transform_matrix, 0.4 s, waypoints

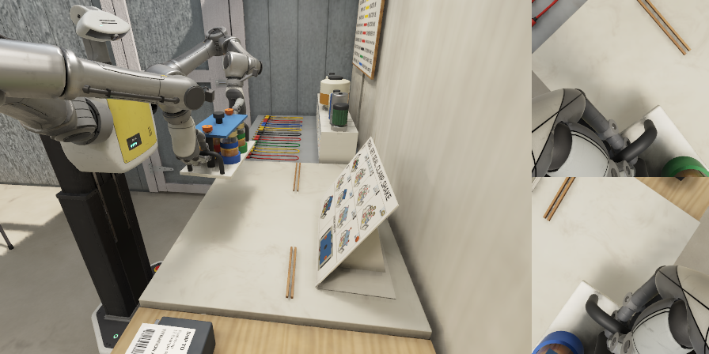R 405 -142 279, 8 83 -55, -4 -55 -84, 0, tips 19 50 132, 26 60 136, 7 55 134, -12 59 131. L 423 131 273, -6 -83 -55, -5 -55 84, 0, tips 18 -44 133, 26 -56 136, 6 -51 134, -12 -55 131. Base. Camera 686 -865 583, -13 88 -46, 99 14 -2
right matrix: 0.996 -0.036 0.078 0.405 -0.085 -0.547 0.833 -0.142 0.012 -0.836 -0.548 0.279; gripper: 0.000; thumb: 0.019 0.050 0.132; index: 0.026 0.060 0.136; middle: 0.007 0.055 0.134; ring: -0.012 0.059 0.131
left matrix: 0.997 -0.053 -0.060 0.423 -0.079 -0.547 -0.834 0.131 0.011 0.836 -0.549 0.273; gripper: 0.000; thumb: 0.018 -0.044 0.133; index: 0.026 -0.056 0.136; middle: 0.006 -0.051 0.134; ring: -0.012 -0.055 0.131
base: 0.000 0.000 0.000

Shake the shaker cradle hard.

right matrix: 0.997 -0.047 0.069 0.420 -0.083 -0.545 0.834 -0.143 -0.002 -0.837 -0.547 0.157; thumb: 0.023 0.084 0.112; index: 0.021 0.036 0.123; middle: 0.006 0.046 0.129; ring: -0.011 0.054 0.129
left matrix: 0.997 -0.044 -0.070 0.437 -0.083 -0.541 -0.837 0.135 -0.001 0.840 -0.543 0.150; thumb: 0.023 -0.080 0.112; index: 0.019 -0.031 0.123; middle: 0.005 -0.043 0.128; ring: -0.011 -0.049 0.128
base: 0.001 0.000 0.000
